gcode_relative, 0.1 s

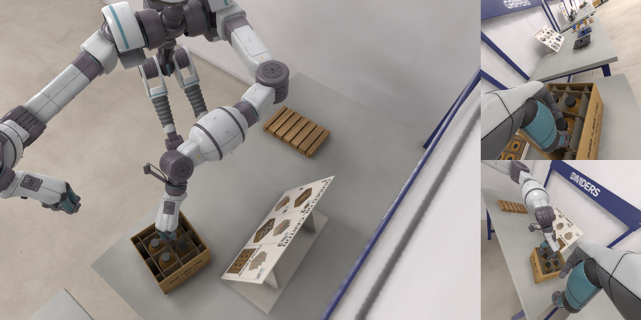R 710 -551 355, -1 0 -100, 56 83 -1, 18, tips 22 31 153, 23 85 155, 9 54 92. L 796 -311 121, 0 0 -100, -82 57 -1, 17, tips 21 -31 153, 23 -83 155, 9 -54 82. Base. Camera 1317 -330 1213, -51 27 -82, 46 89 1

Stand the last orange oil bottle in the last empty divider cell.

T1 G91 G1 X0.0 Y0.0 Z0.0 A0.0 B0.0 C0.0 S17.4
T2 G91 G1 X0.3 Y0.0 Z2.5 A0.0 B0.0 C0.0 S18.8
